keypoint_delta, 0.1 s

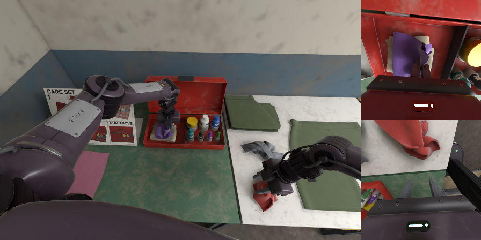R 300 633 180, -26 97 1, -3 0 -100, 44. L -60 712 504, 0 100 0, 100 0 -4, 4. Base. Head 17 52. Camera 760, 0 79 62, 100 0 0

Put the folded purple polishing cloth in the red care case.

R500500500 L505501500516500499484500500 B500500500 E500500
